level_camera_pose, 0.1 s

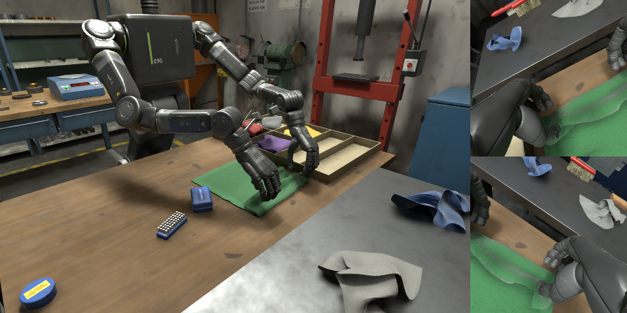R 77 412 669, 7 98 19, 74 7 -67, 32, tips 15 23 124, 21 70 125, 4 71 125, -13 71 121, -28 73 109. L 193 411 789, -22 97 -9, -68 -9 73, 32, tips 15 -24 124, 21 -71 125, 4 -71 125, -12 -71 122, -27 -74 109. Base. Camera 1272, -1 42 91, 100 2 0
R519603417507598519574507433032t500500500i500500500m500500500r500500500l500500500 L548603447478597491432491573032t500500500i500500500m500500500r500500500l500500500 B500500500

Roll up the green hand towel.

R520605415502598522574513434024t500502500i500498500m500496500r500498500l500497500 L550605446472596496433483572028t499500500i500499500m499500500r500502500l499503500
